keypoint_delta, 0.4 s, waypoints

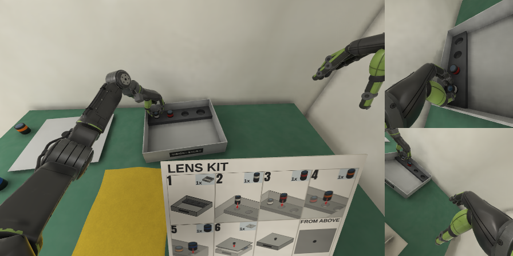R 337 193 305, -1 100 1, -28 -1 96, 96, tips 15 -12 123, 21 106 124, 4 106 125, -13 107 122, -28 104 102. L -171 475 543, -1 100 0, -77 -1 -64, 21, tips 14 -28 124, 24 -63 125, 6 -66 126, -10 -43 56, -22 -42 51. Base. Camera 530, 0 73 68, 100 0 0

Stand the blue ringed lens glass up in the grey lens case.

R500500500501500499501500499 L473440481492500492506500510t501506500i500493500m500495500r500502507l501503507 B500500500
